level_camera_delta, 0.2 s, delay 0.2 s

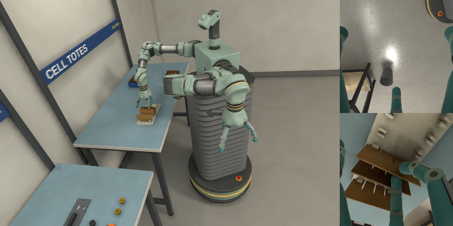R -281 863 1271, 0 100 1, 98 0 -21, 60, tips 0 -87 145, 12 7 146, -12 7 147. L 171 632 638, 0 100 0, -24 0 97, 142, tips 0 82 147, 71 -41 147, -71 -41 147. Base. Camera 934, -8 59 80, 99 14 0

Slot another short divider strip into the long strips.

R500500500500500500477t500500500i487494494m513493494 L500500500500500500500 B500500500
